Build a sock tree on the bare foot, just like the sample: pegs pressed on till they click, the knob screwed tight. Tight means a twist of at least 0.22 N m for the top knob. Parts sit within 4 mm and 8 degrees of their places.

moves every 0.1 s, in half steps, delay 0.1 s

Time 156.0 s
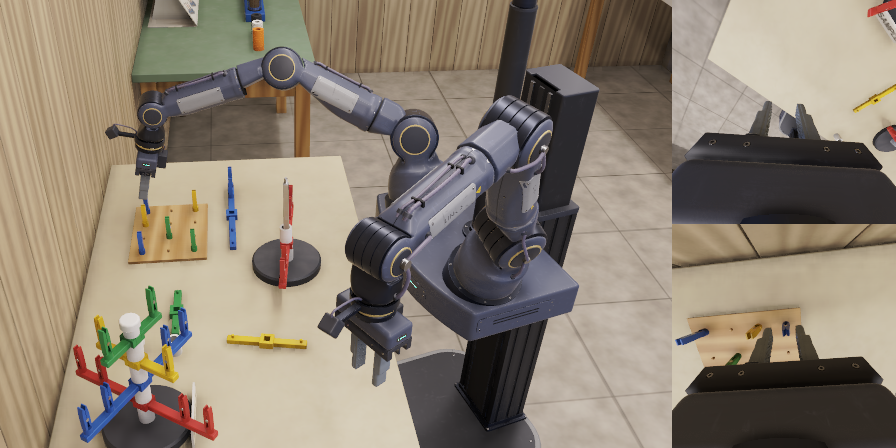C536 R389755623479598497488500599033e475674637 L518703434500600500435500576034e572630490

R502528501
R502510500
hold
hold
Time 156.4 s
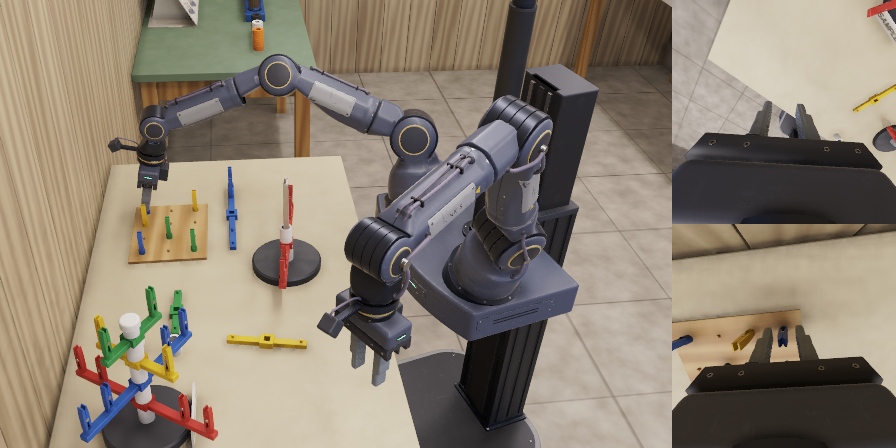C536 R389760624480598497488500599033e474676637 L518703434500600500435500576034e572630490

hold
hold
hold
hold
R502476501
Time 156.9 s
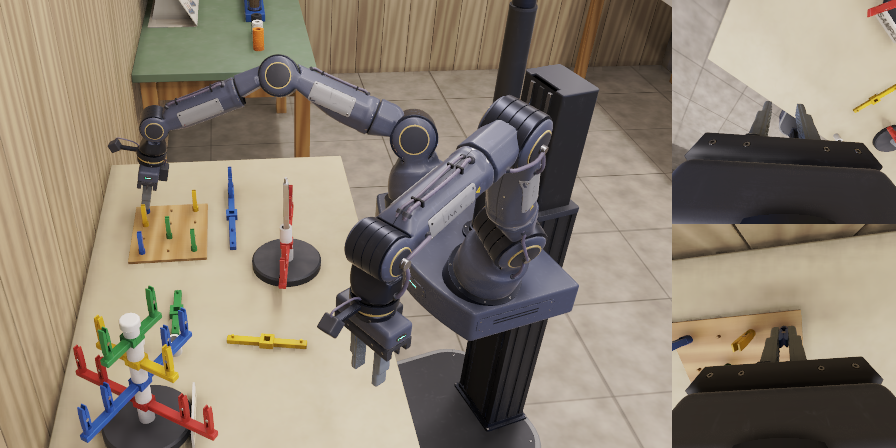C536 R389760624479598497488500599012e474676637 L518703434500600500435500576034e572630490

R510458498
R547460475
R585472451500498500500
R604474443
